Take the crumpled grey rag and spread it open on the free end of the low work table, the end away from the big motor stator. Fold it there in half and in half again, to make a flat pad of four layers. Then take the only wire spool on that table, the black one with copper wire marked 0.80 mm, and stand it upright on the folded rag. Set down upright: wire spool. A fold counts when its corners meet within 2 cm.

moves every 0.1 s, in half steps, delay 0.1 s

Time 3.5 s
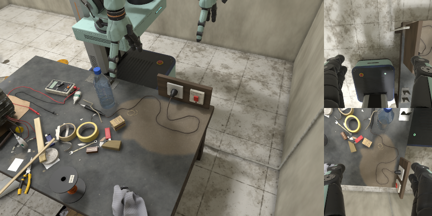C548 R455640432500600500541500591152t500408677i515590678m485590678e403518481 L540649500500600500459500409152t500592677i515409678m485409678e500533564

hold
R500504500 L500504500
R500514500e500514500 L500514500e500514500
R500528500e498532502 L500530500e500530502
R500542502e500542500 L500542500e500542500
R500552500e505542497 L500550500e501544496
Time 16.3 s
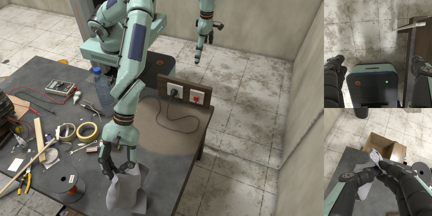C548 R451672332478584451403486521000t500493677i515508679m485506678e471585450 L540680500500600500459500409152t500592677i515409678m485409678e500564564

R498410471504490490500
R498410475506488487500
R497410479508486487500
R499416482508484487500
R500432486506486489500
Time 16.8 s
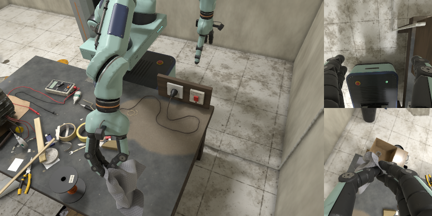C548 R451648325490588454401494510000t500493677i515508679m485506678e456580445 L540680500500600500459500409152t500592677i515409678m485409678e500564564

R498450489504490490500
R501474494
hold
hold
hold
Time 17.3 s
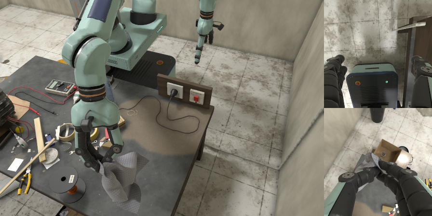C548 R451639323498590456400499504000t500493677i515508679m485506678e451579443 L540680500500600500459500409152t500592677i515409678m485409678e500564564

hold
hold
hold
hold
hold
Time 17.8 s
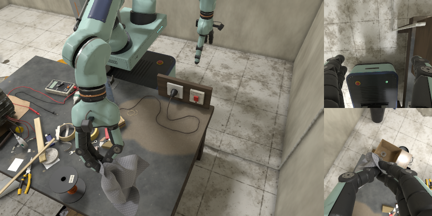C548 R451639323498590456400500504000t500493677i515508679m485506678e451579443 L540680500500600500459500409152t500592677i515409678m485409678e499564564

R501510480496500497500
R501520458490498496500
R499534439486498496500
R502538434483498493500
R504552450485498494500
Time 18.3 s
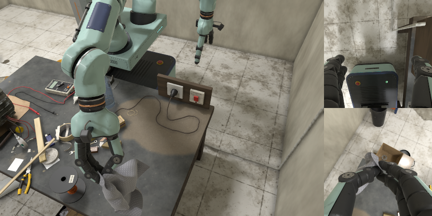C548 R451644314501587450400502503000t500493677i515508679m485506678e450587436 L540680500500600500459500409152t500592677i515409678m485409678e499564564

R505564479488498496500
R510562516494500497500
R510560542502500500500
R510556554504500503500
R509558556506502503500
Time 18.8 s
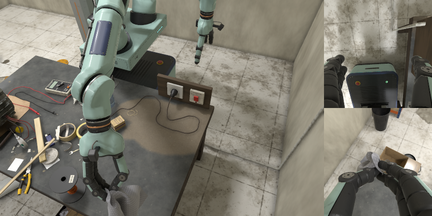C548 R453660314503584446400505502000t500493677i515508679m485506678e453584440 L540680500500600500459500409152t500592677i515409678m485409678e499564564

R509558556508502501500
R507556556508500501500
R507556558508500501500
R509554558508500503500
R509552560508500503500
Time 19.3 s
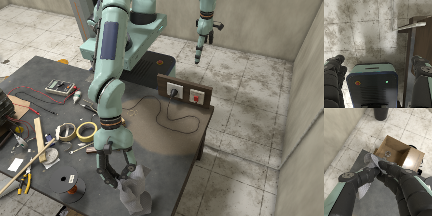C548 R455676330501587451400503503000t500493677i515508679m485506678e457579446 L540680500500600500459500409152t500592677i515409678m485409678e499564564

R509552560508500501500
R509550560508500501500
R507550560510502502500
R508550562510500502500
R508552562510500502500
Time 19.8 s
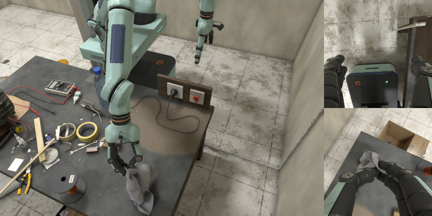C548 R457690346500591458400501504000t500493677i515508679m485506678e460577450 L540680500500600500459500409152t500592677i515409678m485409678e499564564

R508550562508500499500
R509550560508500499500
R507548560510500502500m500478488
R508548562510500502500
R508544562510500502500
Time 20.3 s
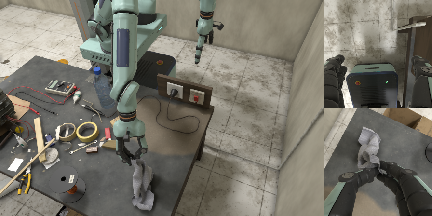C548 R460704363499594465400500503000t500493677i515508679m485506678e462577452 L540680500500600500459500409152t500592677i515409678m485409678e499564564

R506540562510500500500
R507538560510500500500
R507536560510500500500
R508536562512500500500
R507534560512500500500
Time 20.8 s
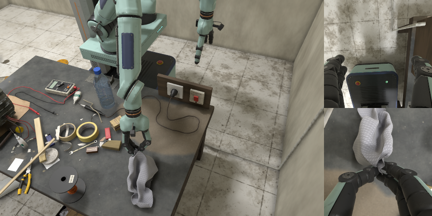C548 R462714380499596473400500503000t500493677i515508679m485506678e463577452 L540680500500600500459500409152t500592677i515409678m485409678e499564564

R506530552508500499500
R504524541506500499500
R502512525
R501504508504500501500
R502500500502500500500
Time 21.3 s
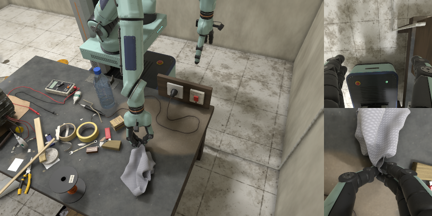C548 R463720390500598479400500503000t500493677i515508679m485506678e464577452 L540680500500600500459500409152t500592677i515409678m485409678e500564564

hold
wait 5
Rt500529482i500475486m500480489
Rt500514491i500489493m500493495
Rt500491498i500508497m500511499
Rt500480500i500517499m500519501
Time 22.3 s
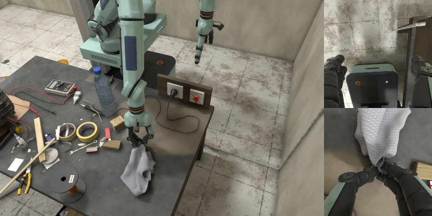C548 R463720390499598479400500504000t500493676i515509679m485507677e464577452 L540680500500600500459500409152t500592677i515409678m485409678e500564564

Rt500478501i500518500m500521502
Rt500485501i500513501m500514501
Rt500495500i500505500m500505500
hold
hold
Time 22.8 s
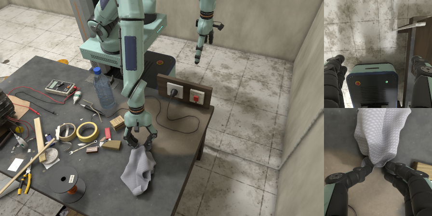C548 R463720390499598480400500503032t500472676i515526678m485527678e464577452 L540680500500600500459500409152t500592677i515409678m485409678e500564564

Rt500504499i500497499m500497499
Rt500508498i500494499m500494499
Rt500509497i500492498m500492498
Rt500506498m500495499
Rt500502500i500497500
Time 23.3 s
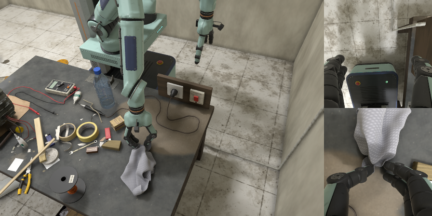C548 R463720390499598480400500503018t500480674i515520676m485520677e464577452 L540680500500600500459500409152t500592677i515409678m485409678e500564564

R499490506t500499502i500500501m500500501
R501474518t500498502i500502501m500501501
R505454519496500499500i500501501
R509436509492500501500t500496501i500504501m500503501
R507424493486500502500t500494501i500506501m500505501
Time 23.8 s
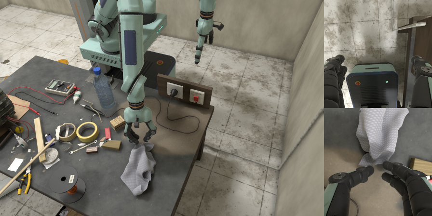C548 R464713393500597477400501503019t500479676i515520677m485520677e463570460 L540680500500600500459500409152t500592677i515409678m485409678e500564564

R507434483486502502500
R502468486492502501500
R501494494m500502500
hold
hold
